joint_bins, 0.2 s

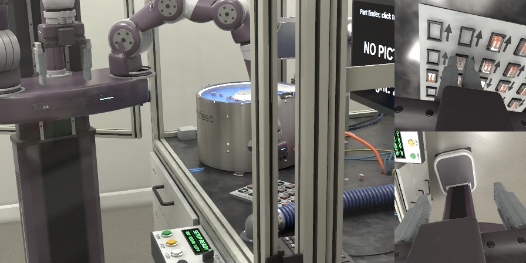R joints -19 -2 9 117 0 55 19, 337 -93 402, 0 0 -100, 0 -100 0, 94. L joints 46 56 30 80 0 14 58, 336 472 29, 0 0 -100, 97 25 0, 12. Torso joints 777. Base. Camera 1789 -535 673, -85 46 -27, 48 88 -4

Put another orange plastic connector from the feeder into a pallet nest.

128 128 128 128 128 128 128 255 128 128 128 128 129 128 127 73 128 128 128 128
